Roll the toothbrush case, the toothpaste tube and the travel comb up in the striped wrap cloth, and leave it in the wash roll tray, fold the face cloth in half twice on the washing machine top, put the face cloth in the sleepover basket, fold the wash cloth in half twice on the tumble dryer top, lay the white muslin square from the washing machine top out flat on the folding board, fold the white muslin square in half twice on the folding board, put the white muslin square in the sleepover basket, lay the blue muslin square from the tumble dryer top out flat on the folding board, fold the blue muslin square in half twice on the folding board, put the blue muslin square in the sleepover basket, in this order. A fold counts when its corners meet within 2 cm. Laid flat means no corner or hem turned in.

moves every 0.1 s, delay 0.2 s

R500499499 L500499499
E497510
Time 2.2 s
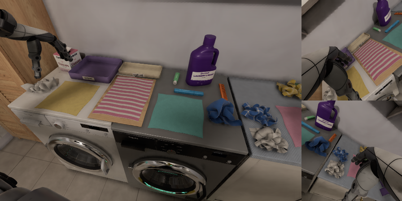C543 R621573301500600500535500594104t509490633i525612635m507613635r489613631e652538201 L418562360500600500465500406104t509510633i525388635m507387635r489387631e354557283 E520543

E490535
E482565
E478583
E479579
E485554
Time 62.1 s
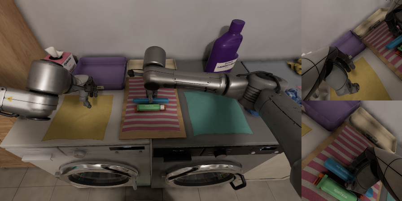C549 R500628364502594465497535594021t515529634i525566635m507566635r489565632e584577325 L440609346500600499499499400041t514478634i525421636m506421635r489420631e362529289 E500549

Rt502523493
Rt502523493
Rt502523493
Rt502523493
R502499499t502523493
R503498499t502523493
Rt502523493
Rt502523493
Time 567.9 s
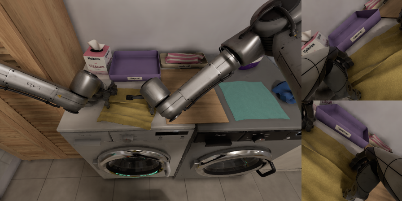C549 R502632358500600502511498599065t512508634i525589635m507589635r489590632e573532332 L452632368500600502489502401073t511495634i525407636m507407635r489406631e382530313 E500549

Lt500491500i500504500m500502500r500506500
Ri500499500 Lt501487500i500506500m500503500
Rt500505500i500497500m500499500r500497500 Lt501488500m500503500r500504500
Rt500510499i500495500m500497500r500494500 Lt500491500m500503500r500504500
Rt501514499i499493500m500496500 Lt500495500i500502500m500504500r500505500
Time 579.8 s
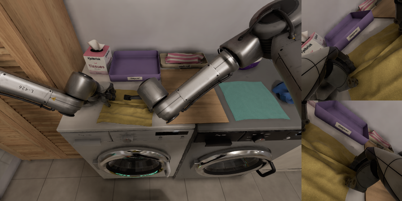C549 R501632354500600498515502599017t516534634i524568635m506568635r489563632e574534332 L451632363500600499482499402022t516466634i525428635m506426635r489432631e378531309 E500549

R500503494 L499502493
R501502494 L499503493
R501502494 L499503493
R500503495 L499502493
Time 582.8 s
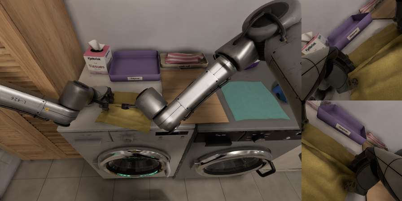C549 R500631349501600505516494599034t514525634i525576636m506576635r489576632e571536333 L450632357501600506482506402019t517462631i524429634m506425634r489425631e374536306 E500549

R502502501502500499500t501504500i500497500m500496500r500499500 L501501501501500500500t499496499m500505500r500504500
R502502501i500496500m500496500r500498500 L501502501t499496499i500504499m500504500r500504500
R502502501502500500500 L501503501501500500500t499497500i500503500m500503500r500504500
R501502501502500500500t500503501i500496500m500496500r500496500 L501503501t499497500i500503500m500502500
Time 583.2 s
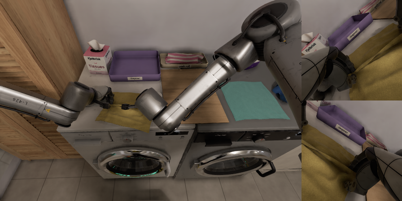C549 R501631350502600507516493598028t515528634i525573635m506572635r489573632e570536333 L450633358501600507482508402005t518454629i524436632m506431633r489430631e374537306 E500549

R502503501 L501503500501500500500t499496499i500503500m500502500r500503500
R502503502t500503500 L501503501t499496500
R502503501501500500500t500505499i500497500m500499500r500497500 Lt499498500m500502501r500502500
Rt501512497i499493498m500496499r500494500 Lt499500501i500502500r500502500
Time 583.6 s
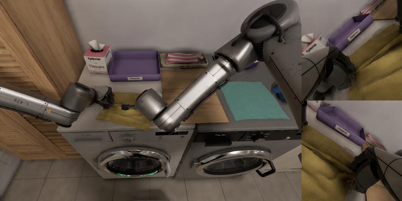C548 R501631350502600508516491598021t515531634i525568635m506568635r489569632e570537334 L451633359501600509482509402001t518453630i524438633m506434633r489435631e374538307 E500549

Rt501515496i499491498m500495499 Lt498503502i500501501m500501501r500502500
Rt500509498i499494499r500496500 L500504499t498505502i500500501m500499501r500502500
R500500500t499501500i500499500r500497500 Lt498506502i500499501m500499501r500502500
Rt499497501r500497500 Lt498506502r500502500
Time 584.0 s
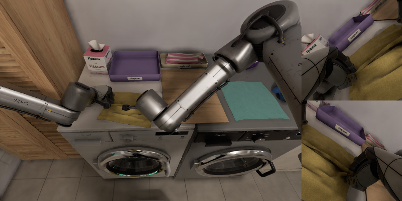C549 R501632351502600509516491598003t518544631i524561634m506564634r489563632e570537333 L451632360501600509482509402001t518454631i524438634m506436634r489437631e374538306 E500549

Rt499499501i500499500m500499500 Lt498505502m500500501
R501501500t500505499i500496499m500497500 L500504498t499499500i500502499m500502500
R501502501t500511496i499493498m500496499r500499500 L500503498t500492497i499506498m500503499
Rt500511496i499492498m500495499r500498500 Lt500490497i499507498m500504499
Rt500511496i499492497 Lt500491497r500501500
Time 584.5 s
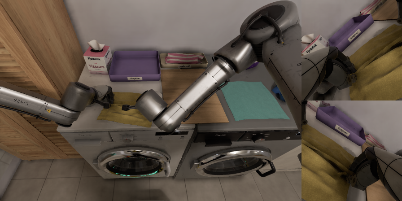C549 R501632351502600509516491598000t518545632i524560634m506561634r489560632e570537333 L451632360501600509482510402000t518454631i524438634m506437634r489439631e374538306 E500549

Rt500511496m500496499 L500502498t500491497i499508498m500503499
Rt500512496i499491497r500498500 Lt500490496i499509497m500503499r500502500
Rt500511496 Lt500490496m500504499
Rt500512496 Lt500490496
Rt501512495i498490496m500495498 Lt500490496
Rt501512495r500499500 Lt500489496i499509497
Rt501512495 Lt500489496
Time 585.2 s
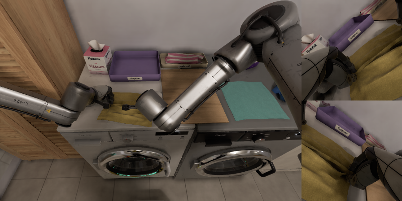C549 R501632351502600509516490598000t518546632i524560635m507560634r489556632e570537333 L451632359501600509482509402000t518453631i524438635m506439634r489441631e373538306 E500549

Rt501512495 Lt500489496r500501500
Rt501512495 Lt500489496i499510497
Rt501512495 Lt500489496
Rt501512495 L500503499t500489496
Rt501512495 Lt500489495m500504498
Rt501512495 Lt500489495r500501500
Rt501512495 Lt500488495
Rt501512495 Lt500488495
Rt501512495 L500502498t500488496
R501497499t501512495 L500498499499499500500t500488496
R502491499499500500500t501512495 L501492499498499500500t500488495i498510496
R502487499t501512495 L501488498t501488495i498511496m499505498
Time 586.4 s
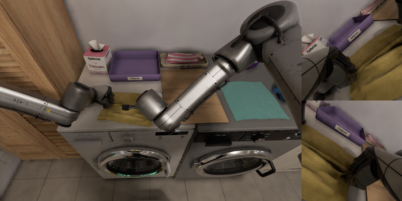C549 R501632351502600509516491598000t518545632i524560635m507560634r489555632e570537333 L451632359501600509482509402000t518453632i525438635m507439634r489443631e373538306 E500549

R501486499499500500500t501512495 L502486498498500501500t501488495
R501486498498500500500t501512495 L502485498t501488495
R501486499t501512495 L501486498498500500500t501488495m500504499
R501487499499500500500t501512495e502487498 L501486499t501488495
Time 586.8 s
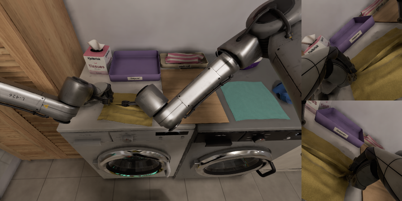C549 R501627351502600508516492598000t518545632i524560635m507559634r489555632e572534332 L451627359501600506483506402000t518453632i524438635m506440634r489443631e373534305 E500549

R501488499499499500500t501512495 L501487499499500501500t501488495
R501492499t501512495 L501491499499500501500t501488495i499512496r500501500
Rt501512495 Lt501488495
Rt501512495 Lt501487495m500504498
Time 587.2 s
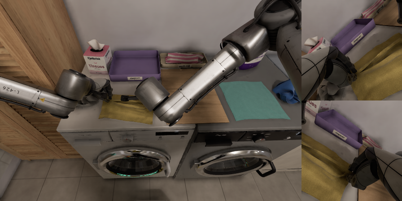C549 R501622351502600506515494599000t518545632i524560635m507559634r489555632e573528331 L451622359501600505483505402000t518453632i524438635m506440635r489443631e373529304 E500549

Rt501512495 Lt501487495
R501499499t501512495 Lt501487495
Rt501512495 Lt501487495
R501495499499500500500t501512495 L501495498t501487495e502494501
R501489500499499501500t501512495 L501489498500499500500t501487495
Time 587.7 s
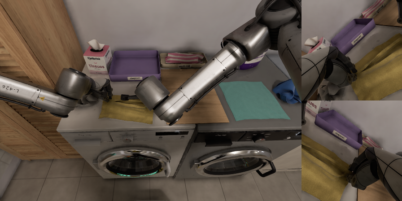C549 R501622351502600506515494599000t518545632i524560635m507559634r489555632e573528331 L451622359501600504483504402000t518453632i525439635m506440635r489444631e374528304 E500549

R501484501499499501500t501512495 L501485498499498500500t501487494m500505498
R501483501499498500500t501512495 L501483498499498500500t501487494
R500483501499498500500t501512495 L500482497499498500500t501487494
R500483501499498501500t501513495 L499482497499498501500t501487495
